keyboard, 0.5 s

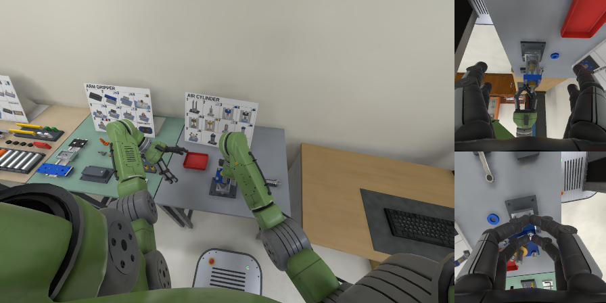R 19 667 329, -1 100 0, -30 0 -95, 0, tips 19 -6 146, 18 5 145, -18 9 146, -18 -8 146. L -216 629 380, 64 76 -10, 15 0 99, 126, tips 18 74 147, 18 -74 147, -18 -74 147, -18 74 147. Base. Camera 831, 0 81 59, 100 0 0

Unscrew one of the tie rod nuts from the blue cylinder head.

R> w2 q4 thumb 0 -5 1 index 0 6 2 middle 0 5 2 ring 0 -5 1
